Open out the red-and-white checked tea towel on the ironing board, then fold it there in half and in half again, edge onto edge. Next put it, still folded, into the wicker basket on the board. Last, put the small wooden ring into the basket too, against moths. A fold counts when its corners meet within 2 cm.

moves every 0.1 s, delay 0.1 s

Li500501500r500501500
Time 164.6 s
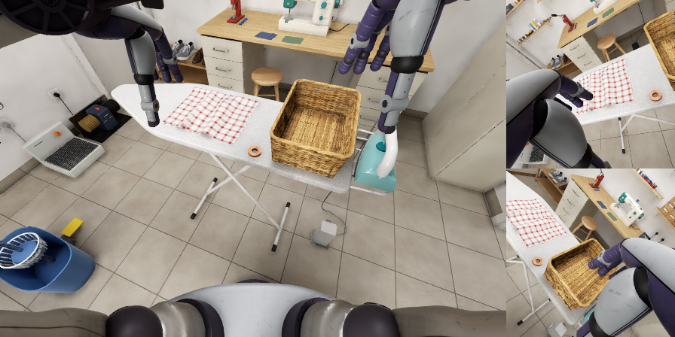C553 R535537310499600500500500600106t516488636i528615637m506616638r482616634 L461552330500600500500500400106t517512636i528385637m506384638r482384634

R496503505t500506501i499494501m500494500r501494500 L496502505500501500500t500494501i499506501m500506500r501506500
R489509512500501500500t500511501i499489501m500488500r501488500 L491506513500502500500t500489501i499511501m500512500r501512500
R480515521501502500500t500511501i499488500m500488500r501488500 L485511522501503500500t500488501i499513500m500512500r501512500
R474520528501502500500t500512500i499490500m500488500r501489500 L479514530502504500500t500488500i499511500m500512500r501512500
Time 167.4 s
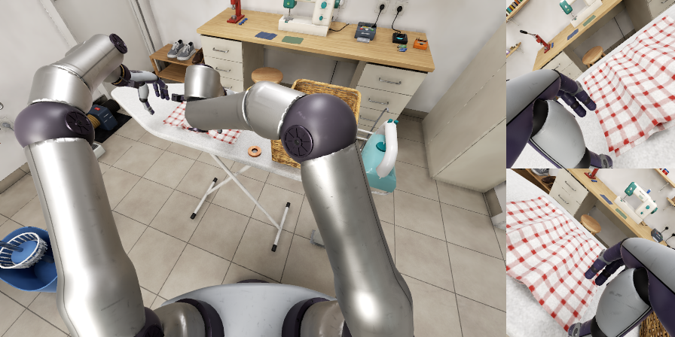C553 R474618390501600508519492598068t517509637i526593638m506594638r484595634 L412618414503600507464508407068t516490637i526407638m505406638r484406634

L500501500
hold
hold
R501503502 L502503503500498500500
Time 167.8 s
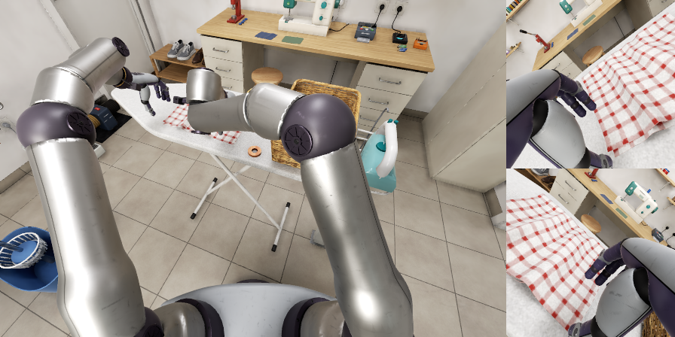C553 R473618390501600508519492598068t517509637i526593638m505594638r484595634 L412618414503600508464508407068t516490637i526407638m506406638r484406634

R503509506499499500500 L504510508499495500500
R505516508498497500500 L507516513498492501500
R505518509498496500500 L508518515498489501500
R506519510498497501500 L508519516498488501500
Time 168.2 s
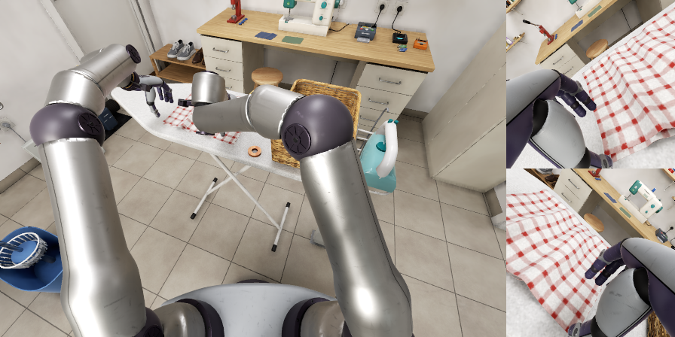C553 R475624393501600506515494599068t517509637i526593638m506594638r484595634 L414624419502600506475506403068t516490637i526407638m506406638r484406634

R505519510498497501500 L507519516498489501500
R504519508498497500500 L506518512499492501500
R502517505 L504517507499495500500
R501516502 L502516504
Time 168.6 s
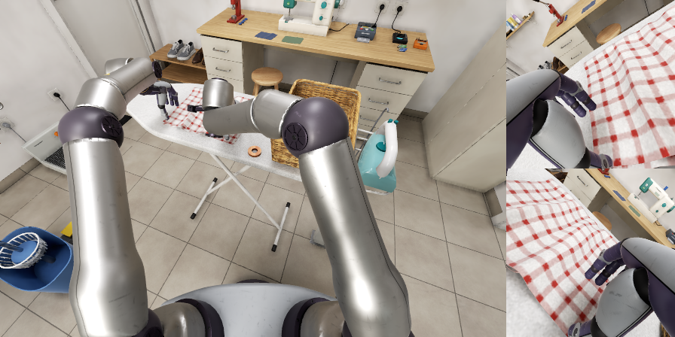C553 R477632396500600503512497599068t517509637i526593638m506594638r484595634 L417632423500600503488503401068t516490637i526407638m505406638r484406634

R501516500 L500516501
R500511499 L499511500
hold
hold
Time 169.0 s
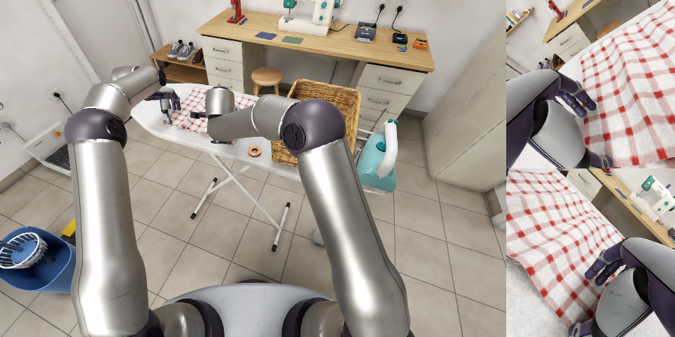C553 R477636396500600503512497599067t516510637i526593638m506594638r484595634 L417636424500600503488503401068t516491637i526407638m505406638r484406634

L500502499
R500504501 L500504500
R500506501 L500507500
R500507500
R500506500500500500500
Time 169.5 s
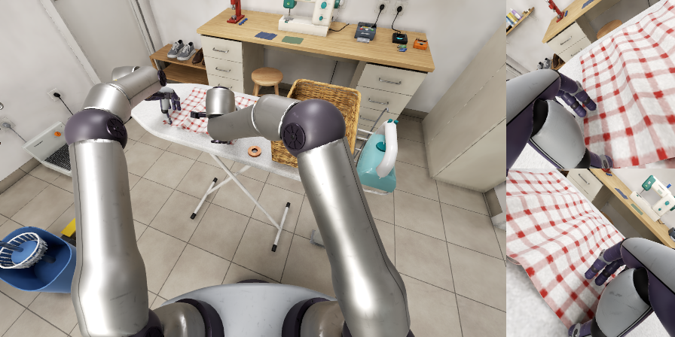C553 R477636396500600503512497599068t516509637i526593638m506594638r484595634 L417637424500600503488503401068t516491637i526407638m505406638r484406634

R500506500
Lt501500500
Rt501503500i500498500m500497500r500497500 L500507500501500500500t501497500i500501499m500503500r500503500
R500505500t500506500i500496500m500495500r500495500 L500505500t500495500i500504499m500505500r500505500
